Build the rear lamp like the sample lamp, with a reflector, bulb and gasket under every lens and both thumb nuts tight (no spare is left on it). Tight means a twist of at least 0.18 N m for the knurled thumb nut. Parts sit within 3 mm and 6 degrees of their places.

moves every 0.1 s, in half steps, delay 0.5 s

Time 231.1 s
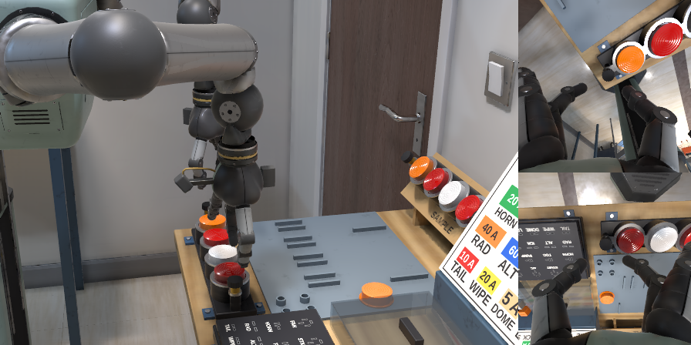C522 R492626496500600500475500597050t500465644i523602629m500533647r477601631e458534434 L475625575500600500458500409050t500535644i523402633m500467646r477397629e467504635

hold
L498500500
R498498502
hold
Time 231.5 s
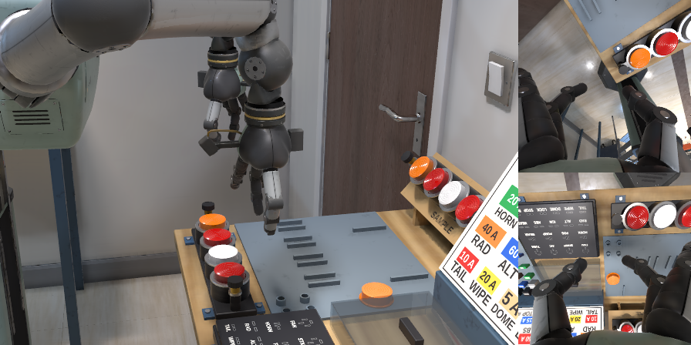C522 R502611491500600500475500597050t500465644i523602629m500533647r477601631e455526436 L482611584500600500459500409050t500535644i523401632m500467646r477397629e458498645

hold
hold
hold
hold
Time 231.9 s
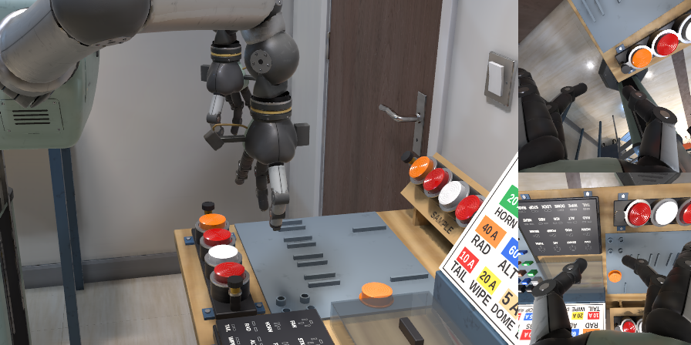C522 R502611490500600500475500597050t500465644i523602629m500533647r477601631e455525436 L482611584500600500459500409050t500535644i523400631m500467646r477397629e458498645

hold
hold
hold
hold
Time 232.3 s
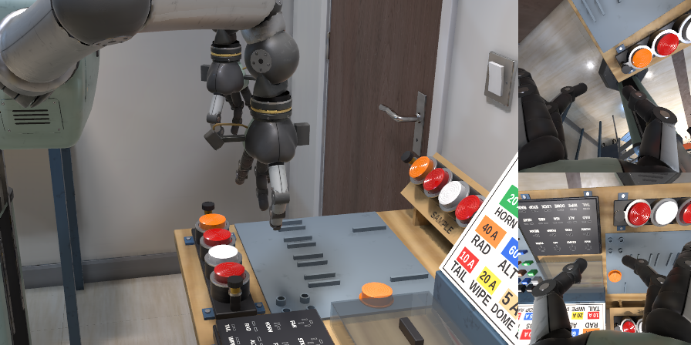C522 R502611491500600499475500597050t500465644i523602629m500533647r477601631e455525437 L482611584500600500459500409050t500535644i523400631m500467646r477397629e458498645

hold
hold
hold
hold
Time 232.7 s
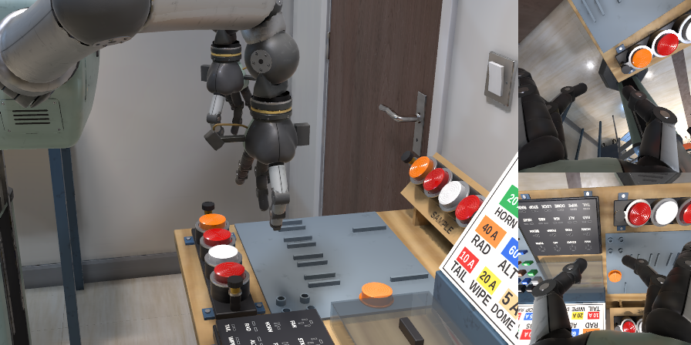C522 R502611490500600500475500597050t500465644i523602629m500533647r477601631e455525437 L482611584500600500459500409050t500535644i523400631m500467646r477397629e458498645

hold
hold
hold
hold
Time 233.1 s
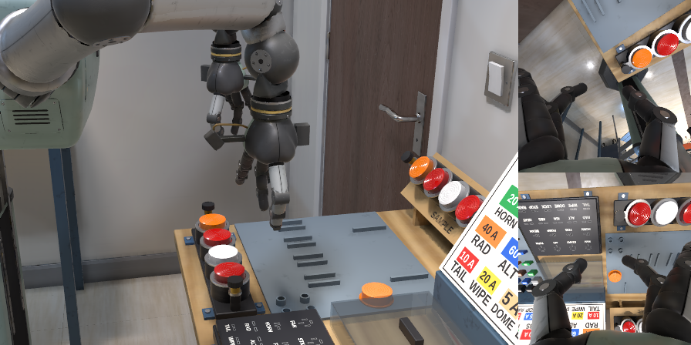C522 R502611491500600500475500597050t500465644i523602629m500533647r477601631e455525437 L482611584500600500459500409050t500535644i523400631m500467646r477397629e458498645

done
